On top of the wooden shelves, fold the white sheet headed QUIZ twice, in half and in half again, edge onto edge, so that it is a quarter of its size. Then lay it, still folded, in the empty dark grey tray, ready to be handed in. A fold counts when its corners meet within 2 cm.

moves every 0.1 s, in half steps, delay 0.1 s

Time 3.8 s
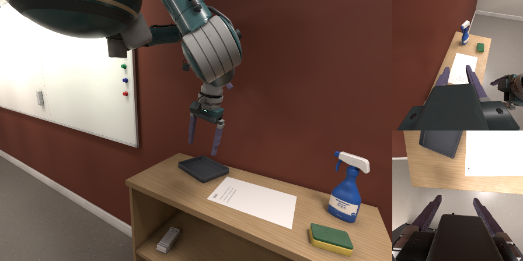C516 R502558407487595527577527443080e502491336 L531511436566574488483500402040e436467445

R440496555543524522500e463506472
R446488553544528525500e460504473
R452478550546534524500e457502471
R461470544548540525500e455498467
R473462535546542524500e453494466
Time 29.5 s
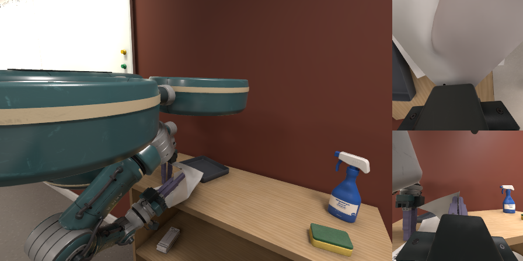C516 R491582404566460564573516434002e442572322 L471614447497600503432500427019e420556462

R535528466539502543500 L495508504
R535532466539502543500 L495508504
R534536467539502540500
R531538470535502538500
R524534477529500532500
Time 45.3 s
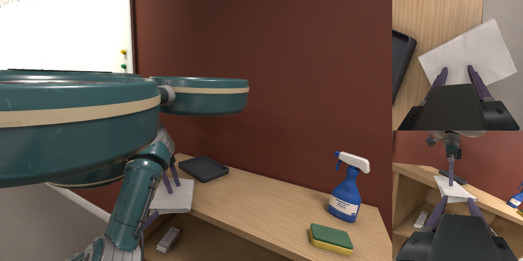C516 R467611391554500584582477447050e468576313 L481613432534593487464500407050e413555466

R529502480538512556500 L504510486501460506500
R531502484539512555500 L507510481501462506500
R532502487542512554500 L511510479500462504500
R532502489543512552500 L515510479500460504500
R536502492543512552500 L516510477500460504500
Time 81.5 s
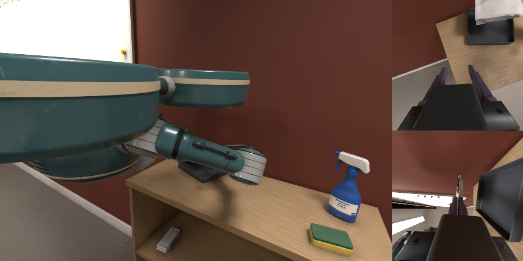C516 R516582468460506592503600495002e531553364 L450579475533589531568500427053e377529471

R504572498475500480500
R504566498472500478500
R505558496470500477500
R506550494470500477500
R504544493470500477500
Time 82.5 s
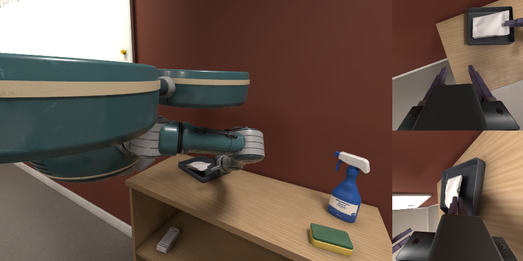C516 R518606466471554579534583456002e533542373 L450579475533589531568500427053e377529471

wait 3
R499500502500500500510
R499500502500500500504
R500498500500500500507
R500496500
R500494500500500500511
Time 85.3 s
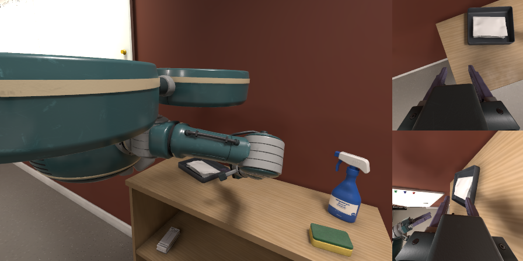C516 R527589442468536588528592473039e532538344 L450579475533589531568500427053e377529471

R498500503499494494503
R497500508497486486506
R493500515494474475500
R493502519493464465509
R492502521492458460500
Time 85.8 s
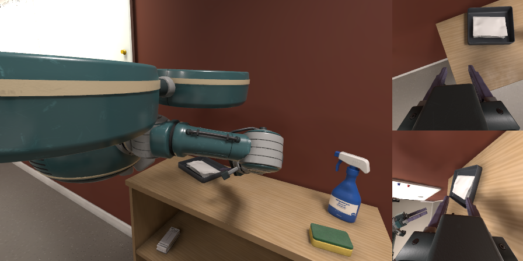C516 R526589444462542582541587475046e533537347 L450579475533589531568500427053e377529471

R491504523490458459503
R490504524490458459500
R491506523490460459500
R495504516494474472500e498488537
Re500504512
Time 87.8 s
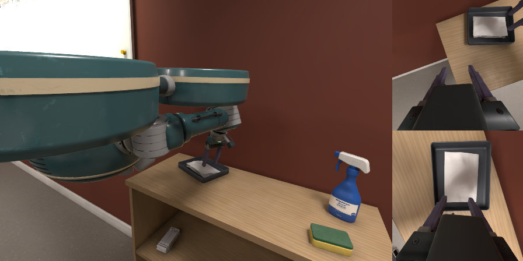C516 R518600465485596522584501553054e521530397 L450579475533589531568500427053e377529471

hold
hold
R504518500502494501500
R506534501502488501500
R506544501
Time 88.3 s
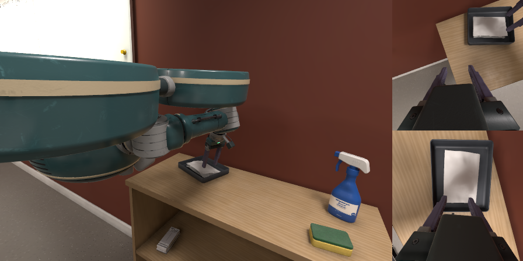C516 R518604465485597521582500557054e521533399 L450579475533589531568500427053e377529471

R502542501501494498500
R502538501501498498500
R500532500
R500530500
R500526500
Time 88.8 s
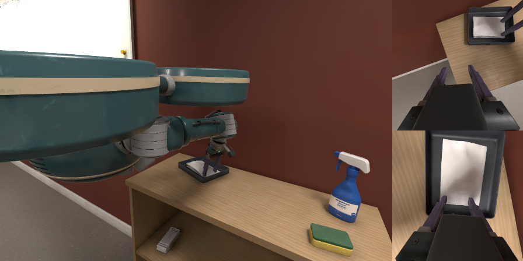C516 R518613465485596521581500559054e519538400 L450579475533589531568500427053e377529471

R500518500
hold
R499518497
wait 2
R498510496
R498500496
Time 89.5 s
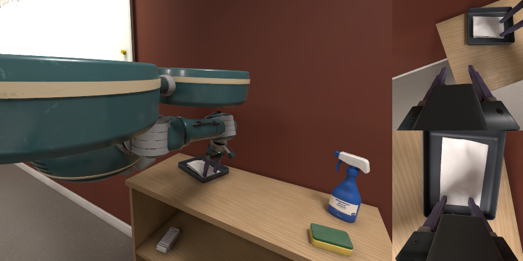C516 R519613466484596522581500559054e519539400 L451579475533589531568500427053e377529471

R498482496
R498464496
R501450498498500499500
R501448498
R498458499
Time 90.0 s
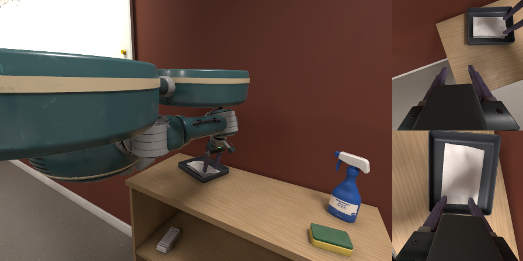C516 R519606465485597521581500559054e520535399 L450579475533589531568500427053e377529471

R498472499
R498486499
hold
hold
hold
R492506490492500495485
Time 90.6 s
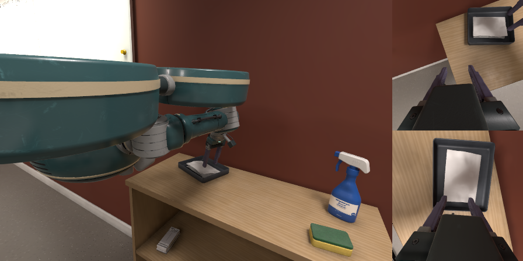C516 R518601465485597520581500559054e521532398 L450579475533589531568500427053e377529471

R484514481482500487462
R479524477479500485500
R480532478482500487500
R486538484488500493500
R491538492495500497500
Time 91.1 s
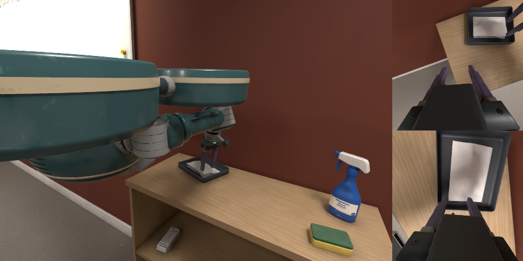C516 R515605461493599509581500559043e518531402 L450579475533589531568500427053e377529471

R497536498
R500530500
R501530498500500500497
R500526500
R500518500500500500492
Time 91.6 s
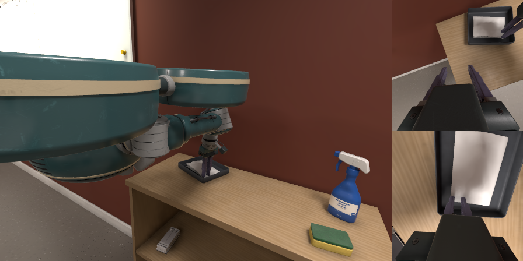C516 R514613460495600507581500559016e516535403 L450579475533589531568500427053e377529471

R498516499500500500492
R498516496500500500503
R496516495
hold
hold
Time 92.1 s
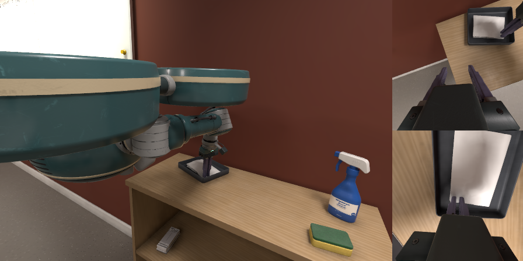C516 R514613460495600507581499559007e516535403 L451579475533589531568500427053e377529471

hold
hold
hold
hold
R493508493
R493498493
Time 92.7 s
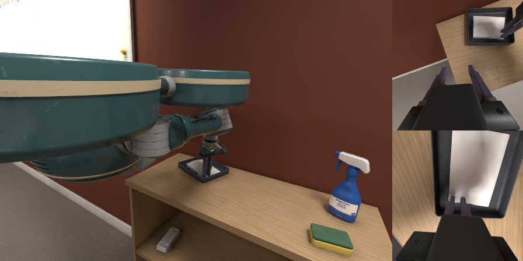C516 R515613461495600508581499559014e516535403 L451579475534589531568500427053e377529471

R493482493
R496462495499500502500
R499448497499500502500
R498448496
R498458496e507484493
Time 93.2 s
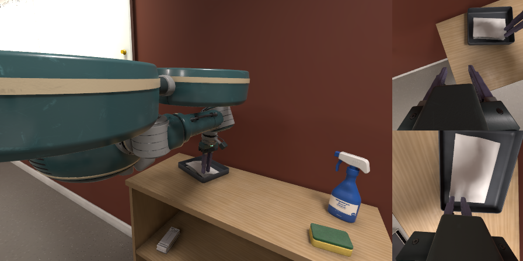C516 R513605459495600507581500559015e518530402 L450579475533589531568500427053e377529471

R497472498e506498494
R498486499e503502499
hold
hold
hold
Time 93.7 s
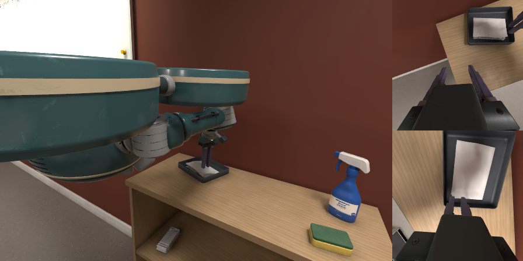C516 R513601459494600506581501559015e519530401 L450579475533589531568500427053e377529471

hold
Re503512499
Re506526499
Re508534495
Re505536496 Le500498500
Re502536497
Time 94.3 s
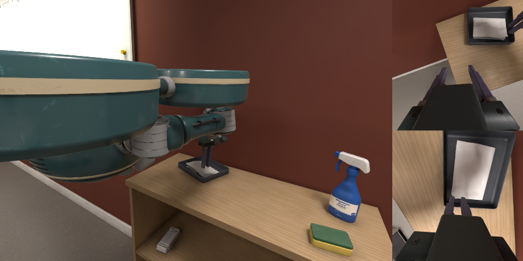C516 R513601459494600507581501559015e519535400 L450579475533589531568500427053e377529471

Re499538497
Re497534501
Re494534501
R502502504502502501500
R503502507503508502500
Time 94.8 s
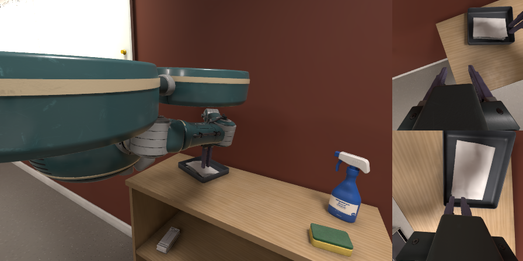C516 R513601459494600507581501559015e519542400 L450579475533589531568500427053e377529471

R507500516508516503500
R510500522514526504500
R511500528517532503500
R510500530518534504500
R508500533518534504500
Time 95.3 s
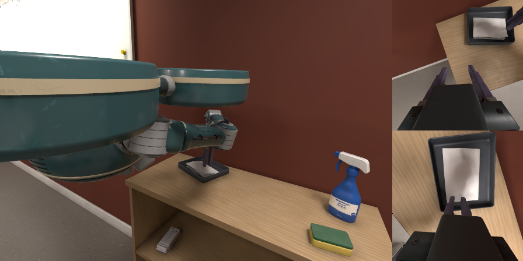C516 R515601464494598517590498543015e520544398 L450579475533589531568500427053e377529471

R507502537520534503500e493538496
R505500541520532503500e474570505
R506502539518532504500e456584510
R512506538518534504500e444578515
R511514540518534504500e437566518
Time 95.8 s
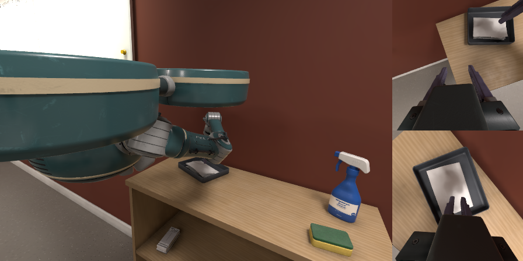C516 R517601474498594535599497513015e513558399 L450579475533589531568500427053e377529471

R507520542518534504500e435554521
R505526545517534503500e435540521
R503532537513528501500e443530516
R500538523510518499500
R500536512
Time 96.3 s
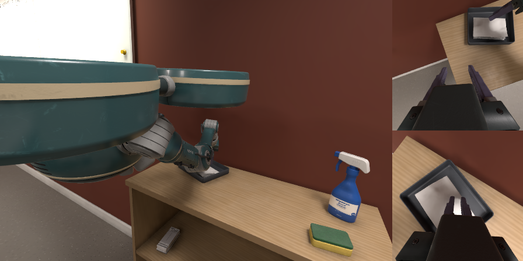C516 R518607482504589545599501490015e501567403 L450579475533589531568500427053e377529471

R500532504
R499522502
R500516500500500500500
hold
hold
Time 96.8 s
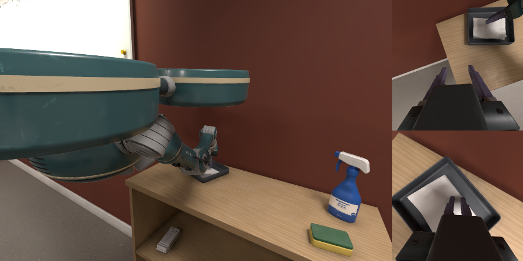C516 R518612483506588547599500488015e499569403 L450579475533589531568500427053e377529471

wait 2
R500506500
R502506504
R505506508
R507506511
R508506514
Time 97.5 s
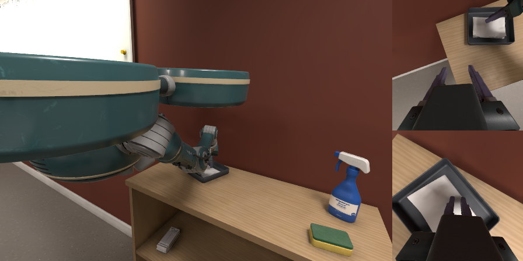C516 R519612485506588547599500488015e499567404 L450579475533589531568500427053e377529471

R508506517
R508506517
R506506513
R505506508
hold
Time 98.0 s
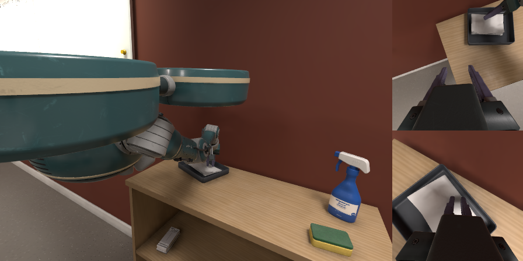C516 R521612488506588547599500488015e499561408 L450579475533589531568500427053e377529471

hold
hold
R499498497497500501500
R499488497e510492499
R500470496e514492497
R504452490500496500500
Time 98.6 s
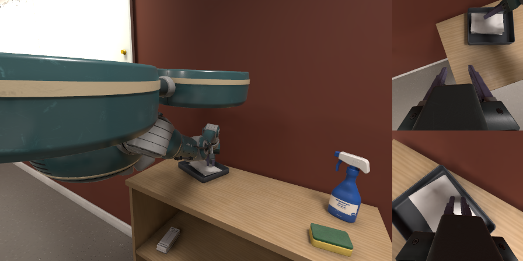C516 R522611488506589546599500488015e501559408 L450579475533589531568500427053e377529471

R517442466497486501500
R533442438496474500500
R549446417496466500500
R550450411496462500500
R551456409494460501500
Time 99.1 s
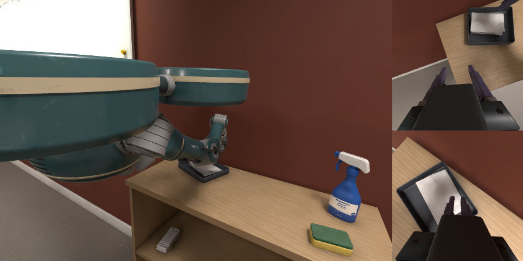C516 R528597476498590544600499505015e511561399 L450579475533589531568500427053e377529471

R549460413494462501500
R540470428497470501500
R527480449497478501500
R514492473497488501500
R505496492
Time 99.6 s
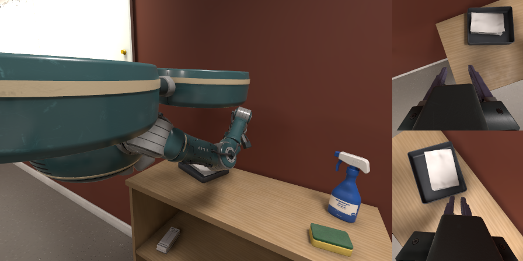C516 R538590459487591540596500530015e520558391 L450579475533589531568500427053e377529471

hold
hold
R500500500 L503500499504506500500
L508500498512514500496
L518502494521528501500
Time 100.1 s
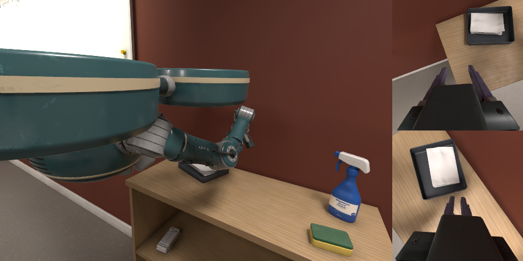C516 R538590458487591539595500530015e520558392 L451579475535588533565503424053e377529472

L526502492529538502493
L531504491534544502500
L532506489535546501497
L535506489535546501500
L537506490536546503497
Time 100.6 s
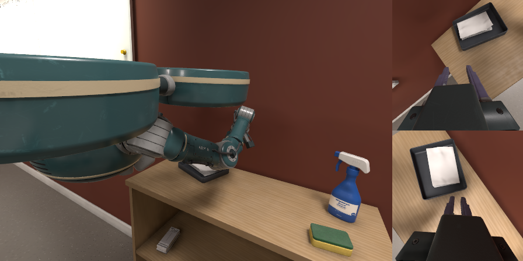C516 R538590458487591539595500530015e520558392 L457580473545579540538523411043e380531472

L540508489536546503500
L541510488534546502496e515508502
L541512488535544501500e515508502
L542512489537546502497
L546514486536546503500
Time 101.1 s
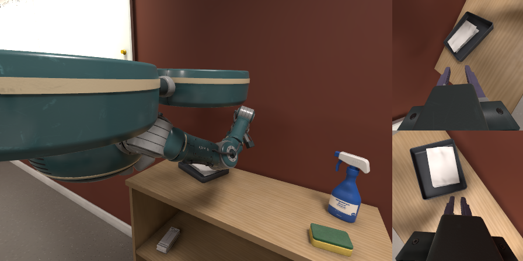C516 R538590458487591539595500530015e520558392 L468583470562566542500554416033e384534473

L546514486535546505500
L547516485535546505500
L547514485535546505496
L546514484533544504500
L543516484533544504500
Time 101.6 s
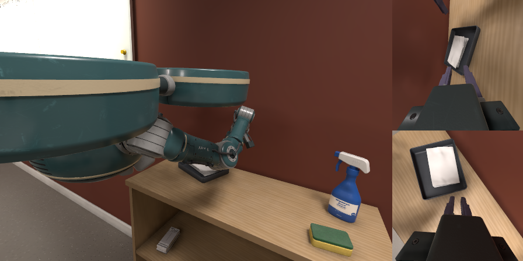C516 R538590458487591539595500530015e520558392 L480587466574558534469574441029e390536473

L542518486534546502500
L542518486536548503500e522494499
L543518487534546502500
L547520485534546502495
L554528484534546502500
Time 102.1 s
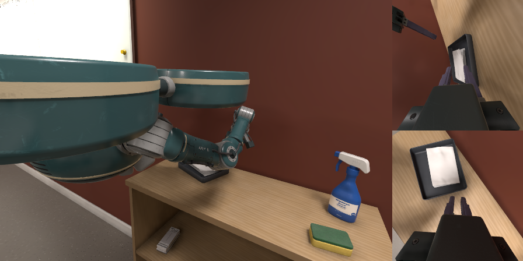C516 R538590458487591539595500530015e520558392 L491591462583552519451585481029e396536473

L562536484532542501500
L561538489519528500500
L555536494504512498500
L547532501494500499500
L539530505489494498500
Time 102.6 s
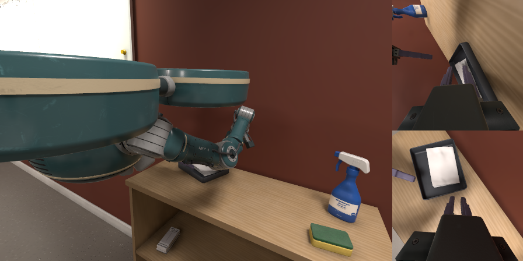C516 R538590458487591539595500530015e520558392 L503599460586550508450586504024e405541471

L529524506487490499500
L520516505489492498500
L510508504
L502502501498498499500
hold
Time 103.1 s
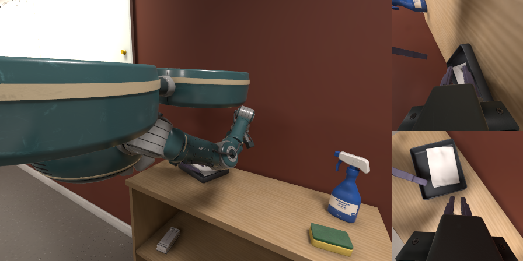C516 R538590458487591539595500530015e520558392 L509604461586550508450587495024e410547468

L500500500
hold
L503502499
L504504500
L512506500499500502500
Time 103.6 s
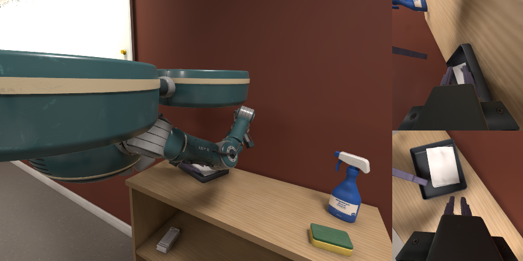C516 R538590458487591539595500530015e520558392 L509604461586550509451587495024e410547468

L518508502
L521508504
L520510505
L519506507501498498500
L517504511502498497500
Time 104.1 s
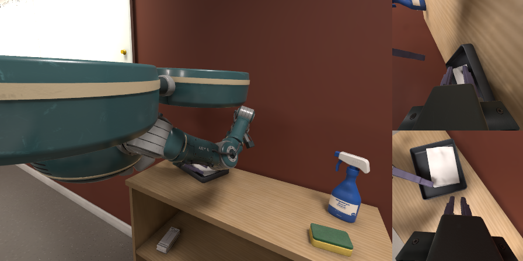C516 R538590458487591539595500530015e520558392 L514606462586550509450587494024e415549466

L517502511501500494500
L517502511501500494500
L517500511501500491500
L515498509501500491500
L514500508
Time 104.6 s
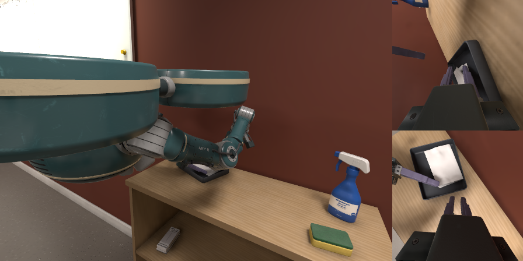C516 R538590458487591539595500530015e520558392 L518606464589545510455589495024e416552464

L510500506500500496500
L507500504
hold
L502498501501500498500
hold
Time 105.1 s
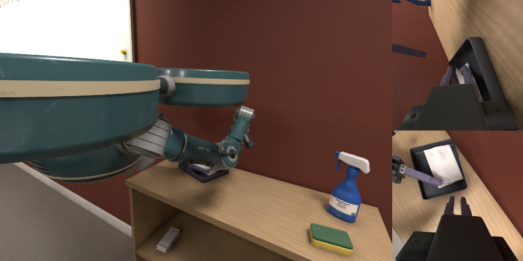C516 R538590458487591539595500530015e520558392 L519606465590543510457590495024e416555463

hold
L502500501499502502500
L503500499499506502500
L507500500501512503500
L509502501500518504500
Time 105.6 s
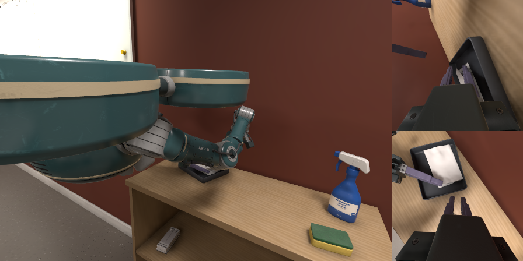C516 R538590458487591539595500530015e520558392 L520606465590543506457590497024e417555463

L509500501500516504500
L506500501501510503500
L503500499
L500500500500502500500
L500500500
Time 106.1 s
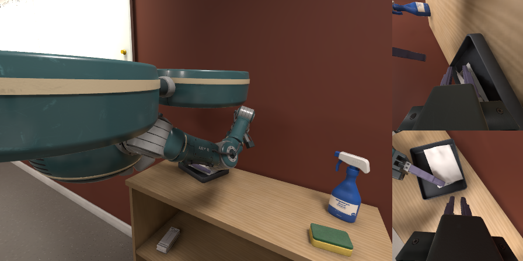C516 R538590458487591539595500530015e520558392 L521606465589545499455589501024e419553462

L500500500500500500476
hold
hold
hold
hold
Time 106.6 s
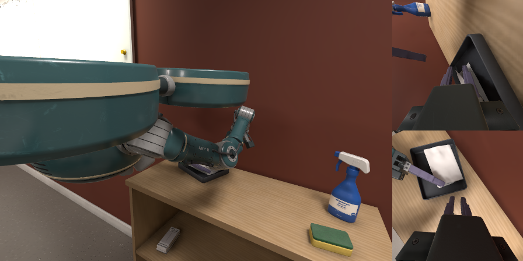C516 R538590458487591539595500530015e520558392 L521606465589545499455589501020e419553462

hold
hold
hold
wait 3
L500500500507506500500
L500500500518510502500
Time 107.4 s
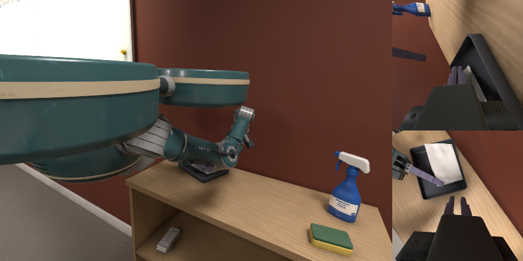C516 R538590458487591539595500530015e520558392 L521606465589545499455589501002e419553462

L500500500532518501500
L502500501545524500500
L501502503552528499500
L499500502553528498500
L499500502555528499500
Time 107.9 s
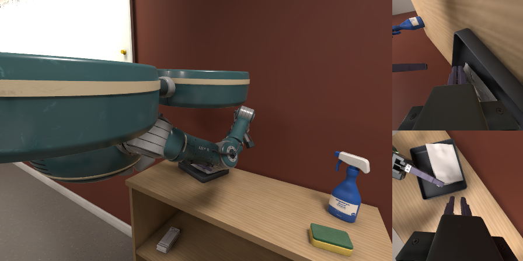C516 R538590458487591539595500530015e520558392 L522606466589546498457584532002e419553462

L499500502555528499500
L501500503555528499500
L501500503554528500500
L501500503554526500500
L501500503555526499500
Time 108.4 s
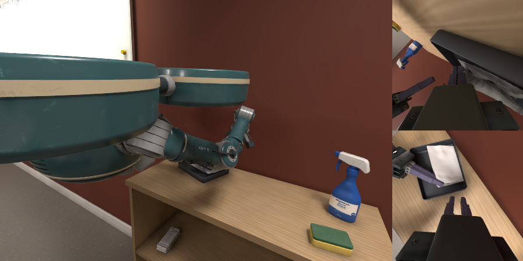C516 R538590458487591539595500530015e520558392 L522606466589546498473556578002e420552462

L500500504553528498500
L500500504550526498500
L500500504540520499500
L501500503531514500500
L500500500516508501500
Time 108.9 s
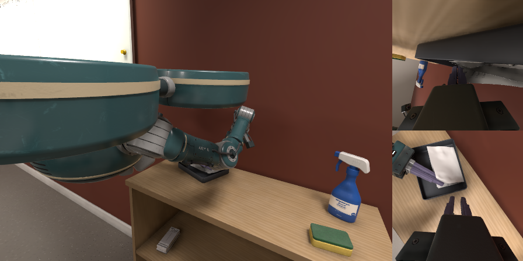C516 R538590458487591539595500530015e520558392 L522606467589545499491520598002e419553462

L500500500
hold
hold
L500500500498500499510
L499500497497500501507
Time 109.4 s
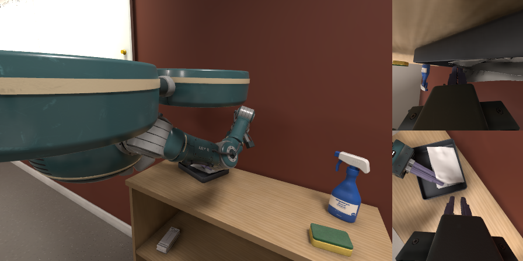C516 R538590458487591539595500530015e520558392 L522606467589546499493515599002e419553462

L500500496
L501498491497498501515
L501498491496498500500
L501498491491496499512
L503500492477488500500
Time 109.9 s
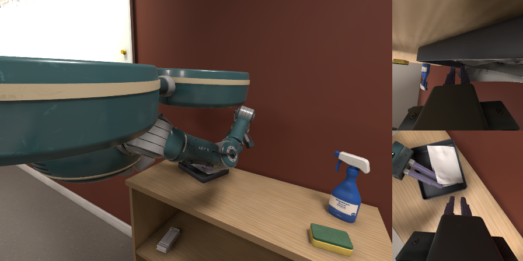C516 R538590458487591539595500530015e520558392 L522606466589546498492518598016e420552462

L504500493461480499500
L502498497452476501503
L501500498450474502500
L500500500451474500500
L499502497451474500500
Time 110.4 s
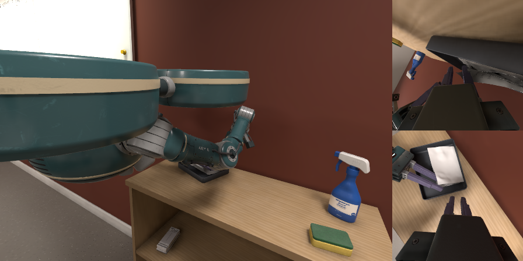C516 R538590458487591539595500530015e520558392 L522606465589546498476549584022e420552462

L497502498451474500500
L497500498452476501500
L497502498462482500500
L498502499474488500500
L498502499486494500500
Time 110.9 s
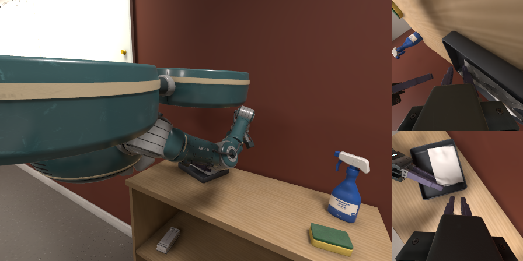C516 R538590458487591539595500530015e520558392 L522606464589545498462576553022e419553462

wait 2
L500500500
hold
L497500501
L496500500
L488498500
L483498501
